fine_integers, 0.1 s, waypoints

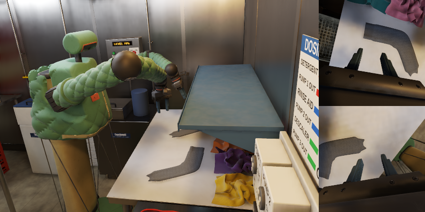R 544 61 1085, 2 -3 -100, -70 -71 1, 47. L 616 373 1074, 41 6 -91, 13 -99 0, 47. Base. Camera 978 -1336 1646, -29 89 -34, 96 28 -8
54441,6138,108550,28896,-11880,418,4700,61598,37272,107362,-30362,-2023,-6494,4700,0,0,0

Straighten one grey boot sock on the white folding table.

55653,7700,105780,28710,-12606,50,4700,62522,37971,105394,-30317,-2019,-6659,4700,1,1,1
